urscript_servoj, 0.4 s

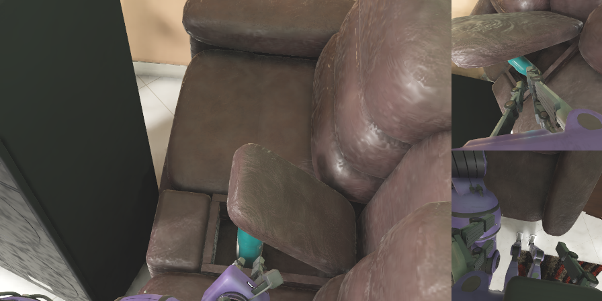R joints 118 38 -62 97 -93 102 -96, 556 87 863, 0 0 -100, 0 -100 0, 128. L joints 69 15 18 73 -42 -96 -139, 691 408 645, 6 70 -71, 81 -45 -37, 13. Torso joints 263. Camera 697 29 1610, -6 56 -83, 99 12 0
servoj([2.0610, 0.6674, -1.0813, 1.6996, -1.6156, 1.7813, -1.6686]) # right
rq_move(0) # right
servoj([1.2081, 0.2565, 0.3083, 1.2793, -0.7397, -1.6790, -2.4228]) # left
rq_move(229) # left
set_torso([0.263])

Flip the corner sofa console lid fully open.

servoj([2.0610, 0.6673, -1.0811, 1.7009, -1.6158, 1.7811, -1.6675]) # right
servoj([1.0072, 0.2237, 0.2809, 1.5529, -0.7564, -1.5518, -2.3194]) # left
